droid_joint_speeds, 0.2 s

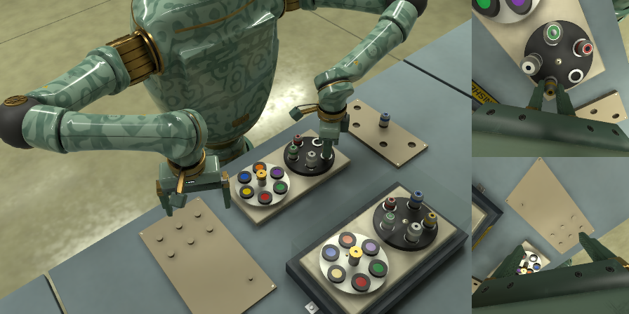R joints 129 62 -114 116 -109 106 -133, 431 -298 1043, 0 0 -100, -49 -87 0, 108. L joints 105 29 -108 116 115 -89 -24, 405 97 917, 0 0 -100, -69 73 0, 23. Torso joints 302. Camera 936 -494 1764, -58 34 -74, 58 81 -8

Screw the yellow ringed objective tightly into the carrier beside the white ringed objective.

[0.00, 0.00, 0.00, 0.00, 0.00, 0.00, 0.00, 0.02, -0.06, 0.01, 0.07, 0.00, 0.00, -0.08, -0.52, 0.85, 0.000]
